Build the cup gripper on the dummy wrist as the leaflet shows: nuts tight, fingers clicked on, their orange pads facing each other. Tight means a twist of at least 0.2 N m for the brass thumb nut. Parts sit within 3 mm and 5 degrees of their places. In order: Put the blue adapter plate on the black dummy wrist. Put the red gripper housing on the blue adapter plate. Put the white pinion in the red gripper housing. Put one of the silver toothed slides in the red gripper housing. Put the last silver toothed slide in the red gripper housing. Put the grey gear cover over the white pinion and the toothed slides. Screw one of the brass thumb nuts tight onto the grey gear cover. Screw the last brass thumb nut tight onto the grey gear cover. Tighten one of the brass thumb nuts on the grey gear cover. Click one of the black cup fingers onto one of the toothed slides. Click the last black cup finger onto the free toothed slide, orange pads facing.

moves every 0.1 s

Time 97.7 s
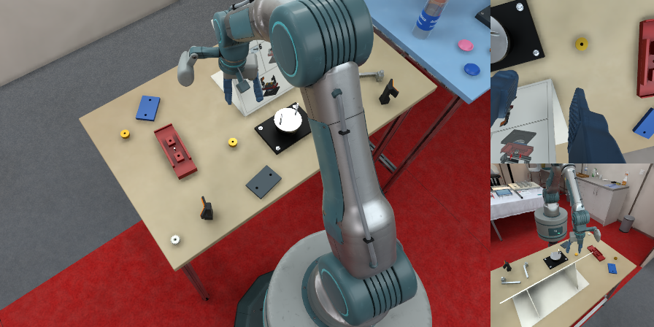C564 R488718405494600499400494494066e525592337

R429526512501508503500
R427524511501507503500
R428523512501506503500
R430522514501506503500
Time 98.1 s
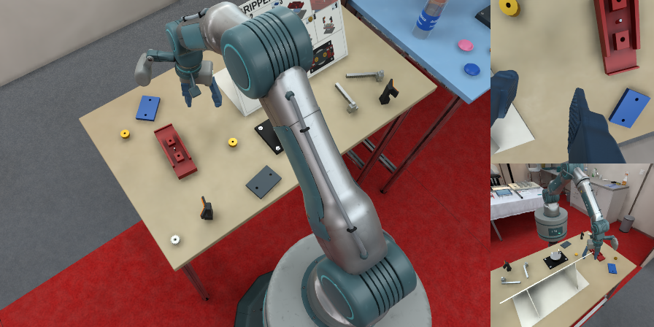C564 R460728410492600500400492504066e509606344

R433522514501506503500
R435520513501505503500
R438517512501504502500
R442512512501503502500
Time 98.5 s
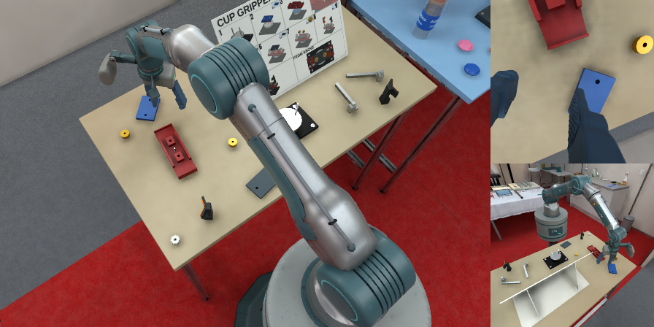C564 R433736415491600501401491511066e495625348

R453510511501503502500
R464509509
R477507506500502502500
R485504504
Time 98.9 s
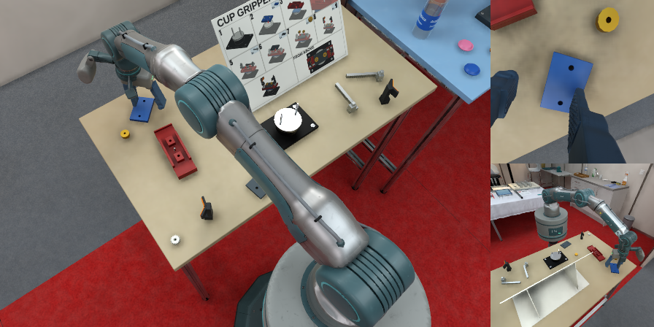C564 R420739418490600501401490513066e487643350

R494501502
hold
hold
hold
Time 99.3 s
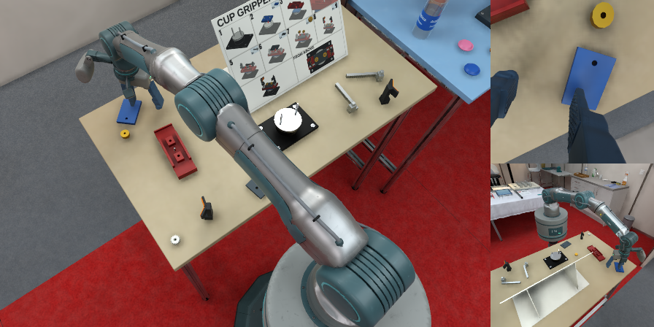C564 R418740419489599501402489514066e486647350

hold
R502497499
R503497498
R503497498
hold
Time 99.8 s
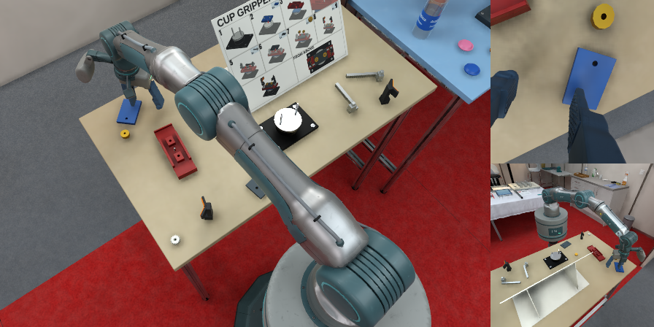C564 R419739418489599501402489514066e486645350

hold
R502493499
R502485499
R501472499
R500464498
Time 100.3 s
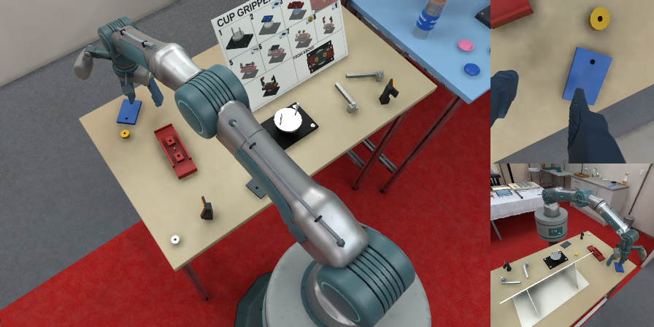C564 R419734418489599501402489514066e487643349

R500466498
R502476498
R503488499
hold
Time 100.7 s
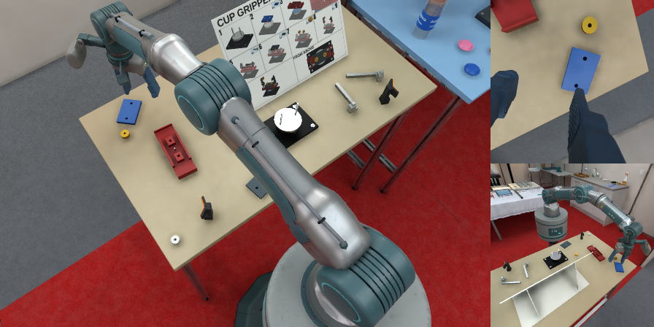C564 R418724418489599501402489514066e488638348

R502498499
hold
hold
B503502500
B512508500
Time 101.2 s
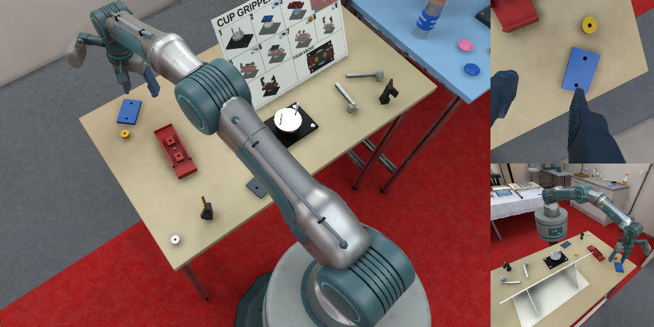C564 R418724418489599501402489514066e488638348

B520514500
B522515500
B514509500
hold
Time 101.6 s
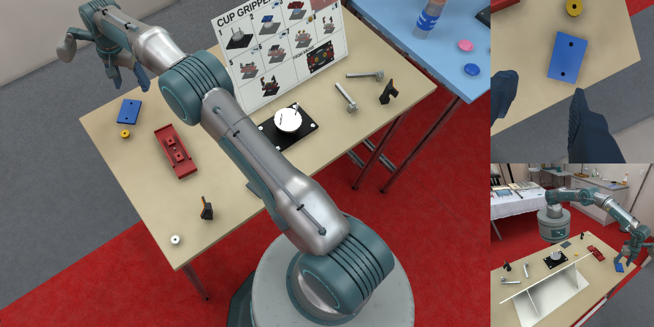C564 R410725424489599501402489514066e480638353

hold
hold
hold
hold
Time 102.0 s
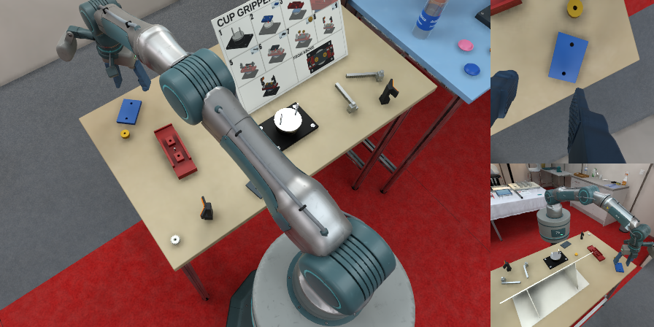C564 R411724424489599501402489514066e480638353

hold
hold
hold
hold
R500504496
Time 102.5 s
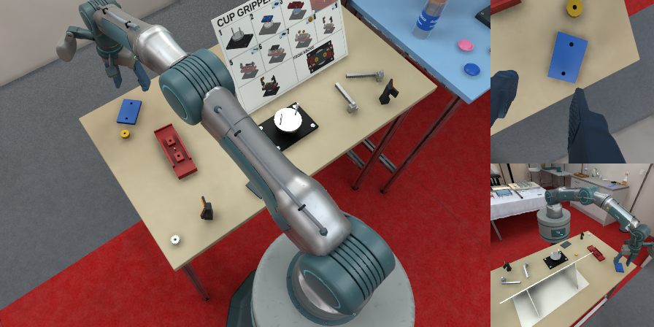C564 R411724424489599501402489514066e480638353

R497511492
R493522486
R490529482
R490529481
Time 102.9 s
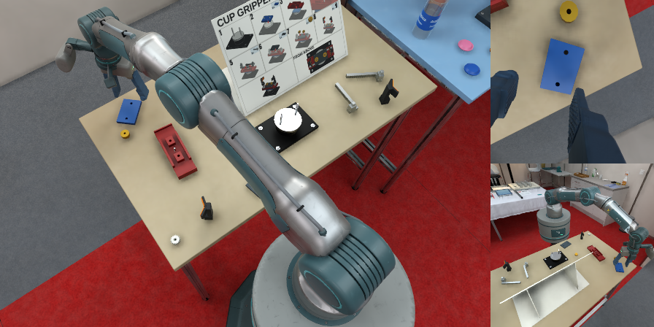C564 R409731420489599501402489514066e478640352

R491524484
R494515489
R497509493
R500502497
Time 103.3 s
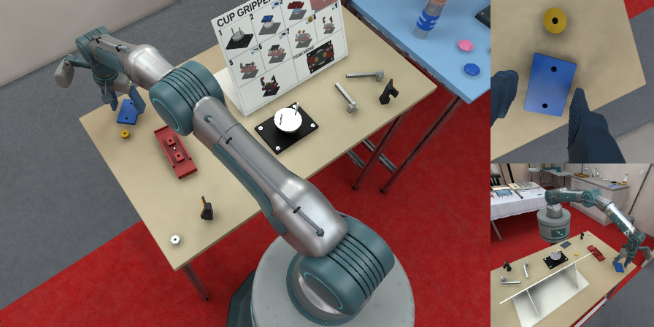C564 R405740415489599501402489514066e476642351

R501500498
hold
hold
R502500501501499500500
R503502501
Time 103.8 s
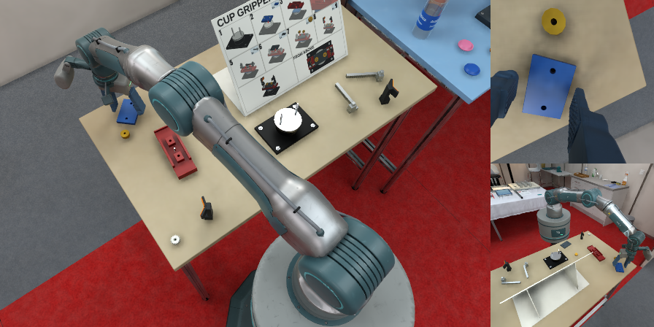C564 R405741414489599501401489513066e475643350

R503504501
R502504500
R501504500
R501504499
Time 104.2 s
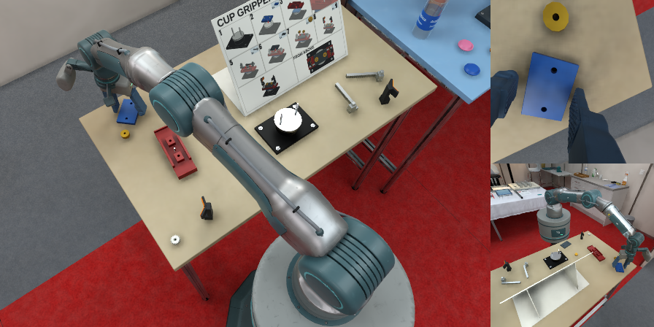C564 R405743415489599502401489513066e475644351

R502504499
R502503499
R502501499
R502500499500500501460
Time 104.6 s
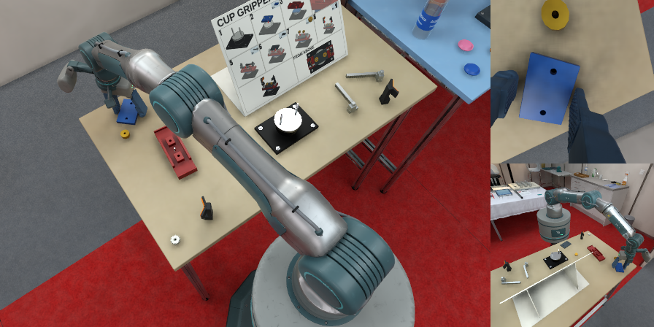C564 R405745415489599502401489513066e475645351

R503499498500500501460
R504498499500500500460
R503498499500500500460
R502498499500500500490
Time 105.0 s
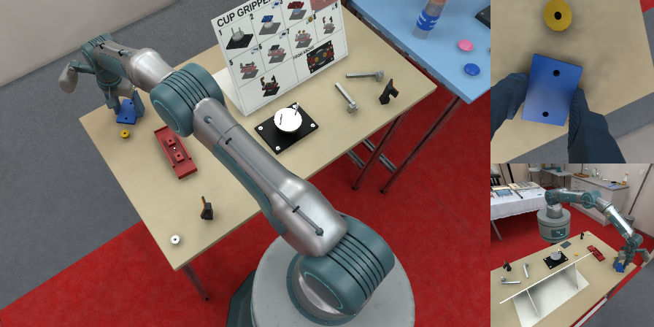C564 R406745415489599502401489513055e475644351

R502498499500500500490
R502498499500500500490
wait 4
R503493498
R507485498
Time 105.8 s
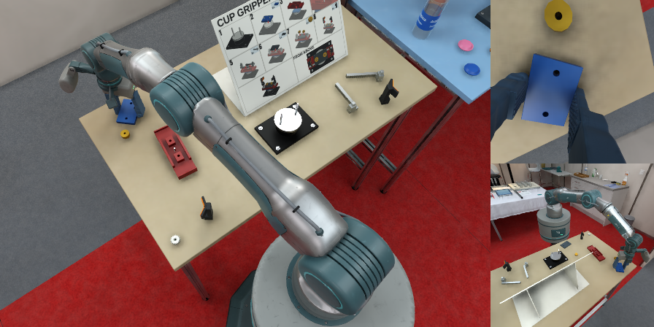C564 R406745415489599502401489513055e476644351

R517472499
R528461499
R542452497
R552450494
